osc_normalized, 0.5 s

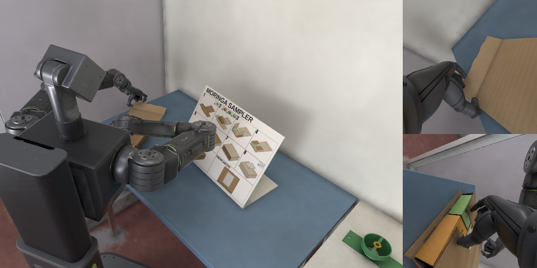R 414 120 850, 59 3 -81, -4 100 1, 44, tips 10 2 104, 13 80 105, 5 37 63, -8 34 56, -18 33 50. L 693 193 826, -4 2 -100, -88 46 5, 35, tips 13 -9 91, 12 -76 92, 5 -37 63, -8 -34 56, -18 -33 50. Base. Camera -468 -543 1709, 75 25 -62, 35 -94 4

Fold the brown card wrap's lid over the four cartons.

[0.000, 0.000, 0.000, 0.000, 0.000, 0.000, 0.28, 0.007, -0.005, 0.001, 0.000, 0.000, 0.000, 0.000, 0.000, 0.000, 0.000, 0.000, 0.000, 0.000, 0.000, 0.000, -0.362, 0.022, 0.495, -0.041, -0.054, -0.494, 0.27, 0.000, 0.000, 0.000, 0.007, 0.031, -0.002, 0.000, 0.000, 0.000, 0.000, 0.000, 0.000, 0.000, 0.000, 0.000, 0.000, 0.000, 0.000]
